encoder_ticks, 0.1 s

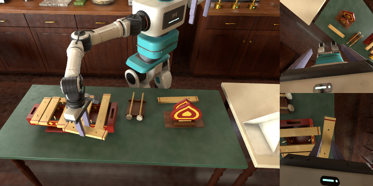R joints 84 100 -88 63 -87 87 -67, 246 -746 167, 0 0 -100, 50 -87 0, 41. L joints 123 8 -69 88 -55 113 -87, 305 -5 481, 0 0 -100, 0 -100 0, 128. Torso joints 372. Base. Camera 789 -952 871, -51 53 -68, 72 70 0
3001,3181,1048,2764,1055,3036,1290,41,3450,2142,1262,3050,1424,3333,1063,128,372,0,0,2048

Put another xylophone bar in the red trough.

3026,3251,1032,2816,1048,3043,1403,31,3447,2144,1260,3056,1422,3329,1065,128,375,0,0,2048
